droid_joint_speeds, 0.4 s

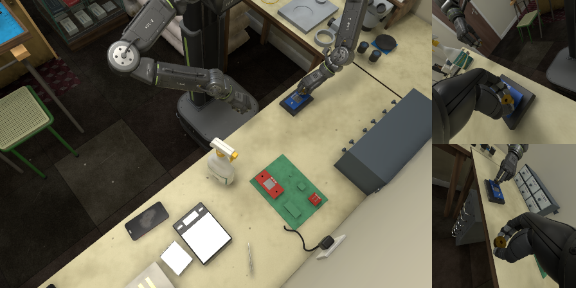R joints 34 79 -66 129 56 -36 11, 379 -231 909, 0 0 -100, 71 71 0, 18, tips 14 23 104, 20 54 105, 6 53 105, -9 36 47, -18 35 43. L joints 94 19 -138 79 -18 38 79, 477 49 871, 0 0 -100, 34 94 0, 17, tips 13 -23 104, 19 -52 104, 5 -54 105, -8 -35 48, -18 -34 43. Torso joints 790. Base. Camera 783 -713 1903, -32 29 -90, 67 75 0

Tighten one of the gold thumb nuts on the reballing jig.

[0.00, 0.00, 0.00, 0.00, 0.00, 0.00, 0.00, 0.96, 0.000, 0.000, 0.000, 0.000, 0.000, 0.000, 0.000, 0.000, 0.000, 0.000, 0.000, 0.000, 0.000, 0.000, 0.000, -0.30, -0.19, 0.42, -0.58, -0.60, 0.98, -0.54, 0.97, 0.000, 0.000, 0.000, 0.000, 0.000, 0.000, 0.000, 0.000, 0.000, 0.000, 0.000, 0.000, 0.000, 0.000, 0.000, 0.001, 0.000, 0.000, 0.000]
